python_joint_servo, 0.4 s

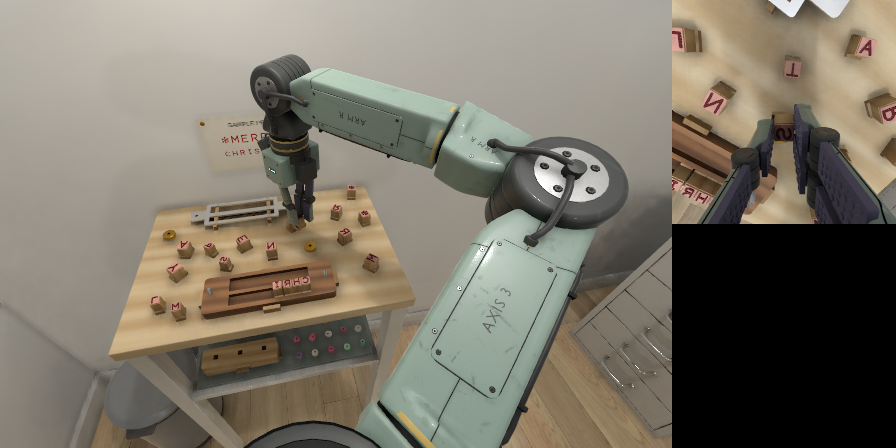R joints 59 110 -80 104 -69 94 13, 698 -29 81, 0 -1 -100, 57 -82 1, 15. Torso joints 581. Base. Camera 237 -16 476, 72 -14 -68, -19 -98 0
arm.servo_j([1.022, 1.916, -1.403, 1.808, -1.202, 1.648, 0.225])
arm.gripper.move(0.015)
torso.move(0.581)
base.move(0.000, 0.000, 0.000)

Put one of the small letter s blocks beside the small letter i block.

arm.servo_j([1.046, 1.897, -1.341, 1.936, -1.184, 1.665, 0.064])
arm.gripper.move(0.012)
